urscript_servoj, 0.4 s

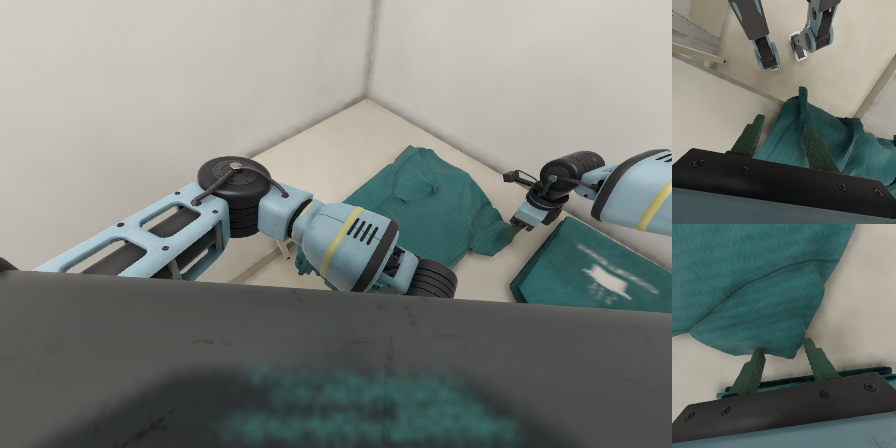R joints 104 59 -112 82 -92 69 -23, 489 -458 840, -5 -7 -100, 74 -67 1, 55. L joints 91 -9 -105 104 75 -84 -97, 222 -104 850, -7 5 -100, 54 84 0, 53. Torso joints 467. Base. Camera 142 5 1372, 53 4 -85, 7 -100 0
servoj([1.8162, 1.0335, -1.9535, 1.4344, -1.6017, 1.1963, -0.4061]) # right
rq_move(128) # right
servoj([1.5954, -0.1634, -1.8291, 1.8179, 1.3151, -1.4637, -1.6852]) # left
rq_move(131) # left
set_torso([0.467])
set_base([0.000, 0.000, 0.0000])

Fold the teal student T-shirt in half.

servoj([1.7876, 1.0334, -1.9470, 1.4183, -1.5874, 1.1608, -0.4263]) # right
servoj([1.5697, -0.1767, -1.8808, 1.7607, 1.3036, -1.4267, -1.8636]) # left
rq_move(145) # left
